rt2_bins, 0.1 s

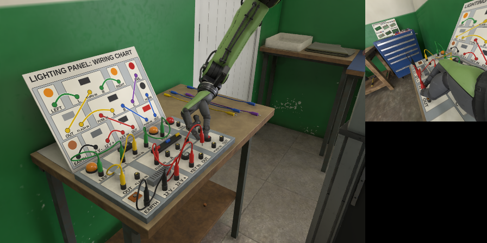R 183 -413 917, 30 66 -69, 89 -45 -5, 0, tips 15 36 125, 16 58 126, 6 45 63, -10 43 56. Camera 707 59 1332, -61 -64 -47, -73 69 1

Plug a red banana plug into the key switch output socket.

0 128 128 127 128 127 127 254 127 128 128 128 128 128 128 128 128 128 128 128
